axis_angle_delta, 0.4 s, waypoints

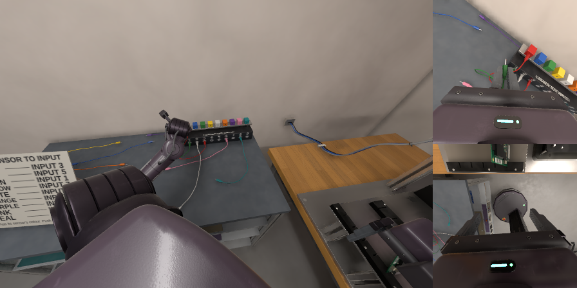R 325 -157 1118, 0 0 -100, -56 -83 0, 110. L 378 552 989, 28 63 -72, 96 -18 21, 11. Base. Head 42 45. Camera 113 55 1464, 52 47 -71, 67 -74 0

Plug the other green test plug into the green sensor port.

right position: 0.0 0.0 0.0
left position: 9.7 -4.2 -2.7; rotation: -0.20 0.56 -0.80 27.8; gripper: 0.0
